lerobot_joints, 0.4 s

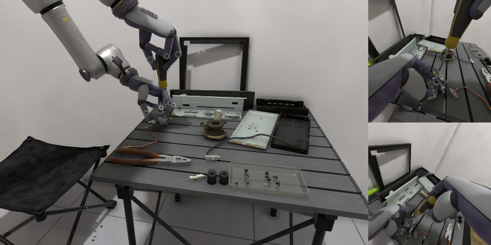R joints -26 74 78 94 -48 -38, 585 18 194, 19 15 -97, 71 -70 3, 14, tips 13 36 136, 24 69 138, 5 64 137, -11 28 71. L joints 17 95 62 -112 -35 83, 602 62 23, -30 -55 -78, -88 48 0, 31, tips 16 -29 136, 24 -73 137, 5 -78 137, -11 -28 70. Camera 145 -487 320, 66 63 -40, 69 -72 -1
{"right_j1.pos": -26.4, "right_j2.pos": 73.6, "right_j3.pos": 77.7, "right_j4.pos": 93.6, "right_j5.pos": -48.2, "right_j6.pos": -38.1, "right_grip.pos": 13, "right_thumb_x.pos": 12.8, "right_thumb_y.pos": 35.9, "right_thumb_z.pos": 136.3, "right_index_x.pos": 24.0, "right_index_y.pos": 69.1, "right_index_z.pos": 138.2, "right_middle_x.pos": 5.5, "right_middle_y.pos": 64.0, "right_middle_z.pos": 137.2, "right_ring_x.pos": -11.0, "right_ring_y.pos": 27.6, "right_ring_z.pos": 70.7, "left_j1.pos": 17.0, "left_j2.pos": 94.6, "left_j3.pos": 61.5, "left_j4.pos": -111.6, "left_j5.pos": -34.8, "left_j6.pos": 83.0, "left_grip.pos": 29, "left_thumb_x.pos": 16.4, "left_thumb_y.pos": -28.7, "left_thumb_z.pos": 136.2, "left_index_x.pos": 24.5, "left_index_y.pos": -73.2, "left_index_z.pos": 136.8, "left_middle_x.pos": 5.5, "left_middle_y.pos": -78.3, "left_middle_z.pos": 137.2, "left_ring_x.pos": -11.0, "left_ring_y.pos": -28.0, "left_ring_z.pos": 70.4}

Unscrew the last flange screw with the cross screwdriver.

{"right_j1.pos": -26.0, "right_j2.pos": 85.9, "right_j3.pos": 44.4, "right_j4.pos": 126.3, "right_j5.pos": -78.4, "right_j6.pos": -32.7, "right_grip.pos": 0, "right_thumb_x.pos": 16.8, "right_thumb_y.pos": 55.9, "right_thumb_z.pos": 129.4, "right_index_x.pos": 23.1, "right_index_y.pos": 50.5, "right_index_z.pos": 131.4, "right_middle_x.pos": 5.5, "right_middle_y.pos": 60.5, "right_middle_z.pos": 135.7, "right_ring_x.pos": -10.9, "right_ring_y.pos": 28.0, "right_ring_z.pos": 71.1, "left_j1.pos": 17.1, "left_j2.pos": 95.2, "left_j3.pos": 61.1, "left_j4.pos": -111.6, "left_j5.pos": -34.6, "left_j6.pos": 82.8, "left_grip.pos": 14, "left_thumb_x.pos": 13.3, "left_thumb_y.pos": -49.7, "left_thumb_z.pos": 130.2, "left_index_x.pos": 25.5, "left_index_y.pos": -68.5, "left_index_z.pos": 135.6, "left_middle_x.pos": 4.5, "left_middle_y.pos": -62.3, "left_middle_z.pos": 131.2, "left_ring_x.pos": -11.0, "left_ring_y.pos": -28.5, "left_ring_z.pos": 70.6}
